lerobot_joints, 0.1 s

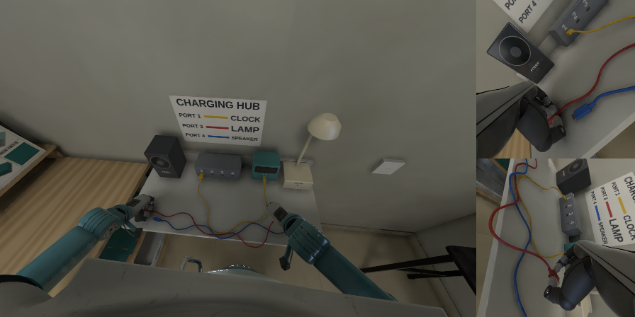R joints 1 28 -47 126 -12 -70 4, 338 -121 51, 29 -33 -90, 72 69 -2, 5, tips 17 32 107, 18 59 110, 6 45 63. L joints -29 41 3 113 19 -42 21, 314 393 -5, 1 7 -100, -100 -1 -1, 0, tips 17 -35 106, 19 -56 106, 7 -45 63. Torso joints 400. Base. Camera 115 8 632, 63 7 -77, 11 -99 0
{"right_j1.pos": 1.0, "right_j2.pos": 27.6, "right_j3.pos": -47.2, "right_j4.pos": 125.5, "right_j5.pos": -12.3, "right_j6.pos": -69.9, "right_j7.pos": 4.4, "right_grip.pos": 6, "right_thumb_x.pos": 17.3, "right_thumb_y.pos": 31.7, "right_thumb_z.pos": 107.5, "right_index_x.pos": 17.9, "right_index_y.pos": 58.7, "right_index_z.pos": 109.8, "right_middle_x.pos": 6.2, "right_middle_y.pos": 45.3, "right_middle_z.pos": 62.6, "left_j1.pos": -28.9, "left_j2.pos": 40.8, "left_j3.pos": 2.8, "left_j4.pos": 113.1, "left_j5.pos": 19.2, "left_j6.pos": -42.2, "left_j7.pos": 21.4, "left_grip.pos": 0, "left_thumb_x.pos": 17.2, "left_thumb_y.pos": -35.4, "left_thumb_z.pos": 105.5, "left_index_x.pos": 18.7, "left_index_y.pos": -56.1, "left_index_z.pos": 106.4, "left_middle_x.pos": 6.5, "left_middle_y.pos": -45.0, "left_middle_z.pos": 63.0, "t1.pos": 400.4, "forward.pos": 0.0, "left.pos": 0.0, "turn_left.pos": 0.0}

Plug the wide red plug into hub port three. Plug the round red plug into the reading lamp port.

{"right_j1.pos": 7.6, "right_j2.pos": 29.2, "right_j3.pos": -51.1, "right_j4.pos": 125.2, "right_j5.pos": -0.9, "right_j6.pos": -67.4, "right_j7.pos": -5.2, "right_grip.pos": 0, "right_thumb_x.pos": 17.3, "right_thumb_y.pos": 43.2, "right_thumb_z.pos": 100.5, "right_index_x.pos": 20.9, "right_index_y.pos": 43.2, "right_index_z.pos": 100.8, "right_middle_x.pos": 6.2, "right_middle_y.pos": 44.5, "right_middle_z.pos": 63.1, "left_j1.pos": -28.8, "left_j2.pos": 40.7, "left_j3.pos": 2.4, "left_j4.pos": 112.4, "left_j5.pos": 19.1, "left_j6.pos": -42.2, "left_j7.pos": 21.3, "left_grip.pos": 1, "left_thumb_x.pos": 18.3, "left_thumb_y.pos": -39.5, "left_thumb_z.pos": 104.4, "left_index_x.pos": 19.2, "left_index_y.pos": -51.5, "left_index_z.pos": 105.4, "left_middle_x.pos": 6.5, "left_middle_y.pos": -44.2, "left_middle_z.pos": 63.6, "t1.pos": 400.2, "forward.pos": -0.1, "left.pos": -0.1, "turn_left.pos": 0.0}
